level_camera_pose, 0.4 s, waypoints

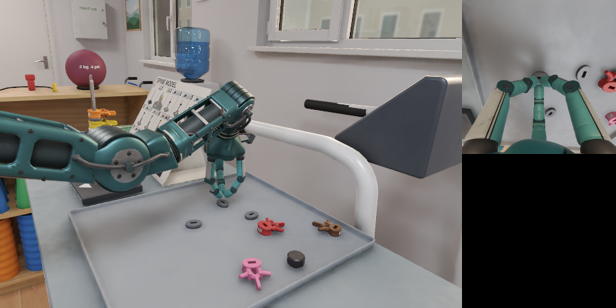R -7 329 711, 0 100 0, 26 0 -97, 5, tips 0 -11 152, 9 5 152, -10 6 153. Base. Camera 1231, 1 31 95, 100 -4 0
R498582428500600500526500403005t500500500i500500500m500500500 B500500500

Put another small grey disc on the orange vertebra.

R498582428500600501526501404016t500488504i511506504m490506504
